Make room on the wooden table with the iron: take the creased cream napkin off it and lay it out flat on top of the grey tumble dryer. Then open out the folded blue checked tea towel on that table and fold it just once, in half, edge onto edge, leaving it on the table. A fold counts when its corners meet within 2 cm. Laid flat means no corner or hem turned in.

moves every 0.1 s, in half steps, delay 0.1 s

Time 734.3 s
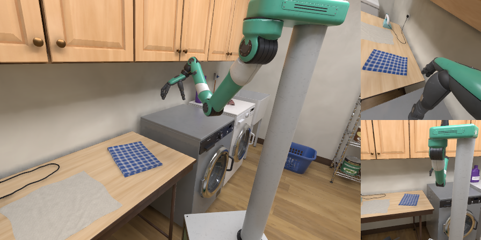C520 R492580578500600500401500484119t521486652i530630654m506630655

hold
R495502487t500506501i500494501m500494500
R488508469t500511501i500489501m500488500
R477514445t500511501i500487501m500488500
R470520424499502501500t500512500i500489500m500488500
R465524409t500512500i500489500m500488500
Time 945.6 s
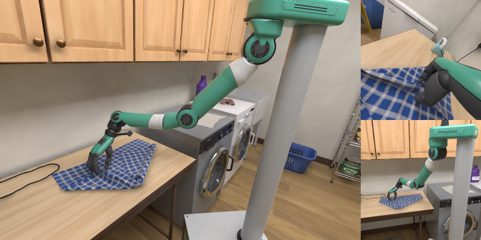C520 R409649459498600496441496419030t522533654i530583655m506583655

Rt500506500i500495500m500495500
Rt500505500i500495500m500495500
Rt499505500i500495500m500495500
Rt499505500i500495500m500495500
Rt500505500i500495500m500495500
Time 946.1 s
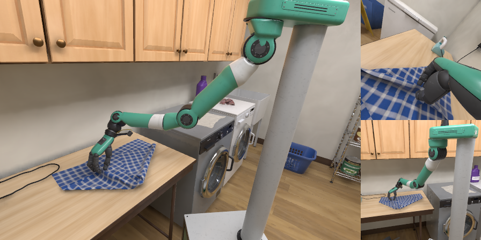C520 R409649459498600496441496419012t521542654i530575655m506575655

Rt500506500i500495500m500495500
Rt500506500i500494500m500494500
Rt500506500i500494500m500494500
Rt500506500i500494500m500494500
Rt500507499i500493499m500494499
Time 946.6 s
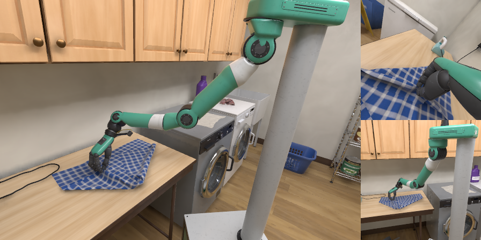C520 R409649459498600496441496419000t521548654i530568655m506566655

Rt500509498i500494498m500498499
Rt502522492i499485494m500494497
Rt504534485i499478490m501490494
Rt504537483i498474489m501489494
hold
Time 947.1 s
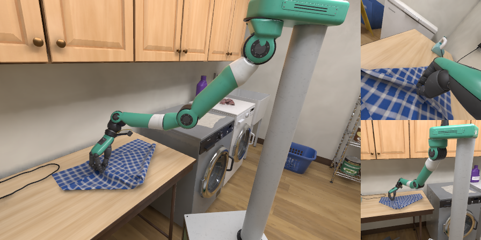C520 R409649459498600496441496419000t520551654i526567655m506563654

R500492500
R501478496
R500470494m501490495
R498468493
R501468493
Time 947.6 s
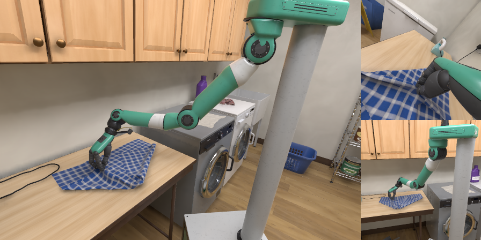C520 R409644458498600496441496419000t522551654i532565656m505562654

R501470493
R501480496
hold
R500500500
hold
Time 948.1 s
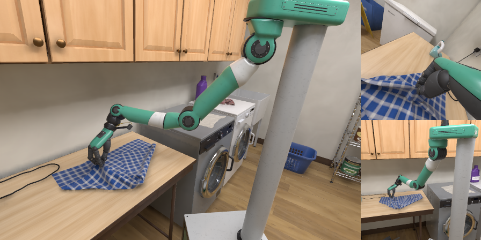C520 R409639457498600496441496419000t522551654i532565656m505562654

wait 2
R500496497501498499500
R501484487501494499500
R504470476503490500500
R506458462503486500500
R508454447504484498500
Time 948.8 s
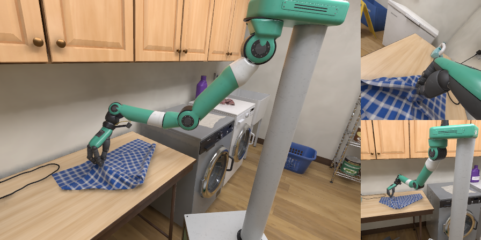C520 R410635453499600498446498416000t522551654i532565656m505562654

R512458440504480498500
R516468433501476499500
R518478429499474499500
R519488424499474499500
R521498426500474500500
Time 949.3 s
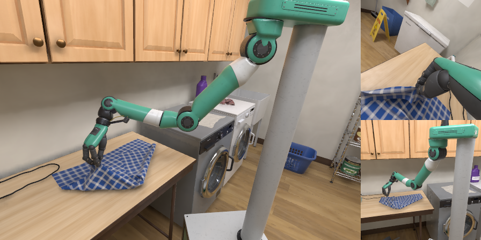C520 R414625435500600500465500406000t522552654i532565656m505562654

R521508426500474500500
R518518429499474499500
R516526433499474499500
R517534439500476500500
R517540442500476500500
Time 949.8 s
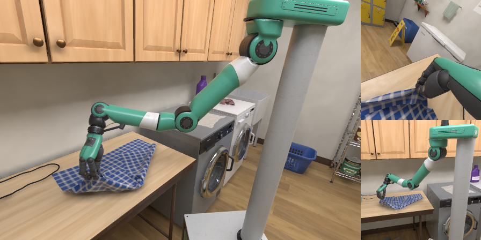C520 R419630415500600500490500401000t521552654i532565656m505562654

R513544446499476499500
R511546450497478500500
R510546457499482501500
R509544467500484500500
R505540480500490500500
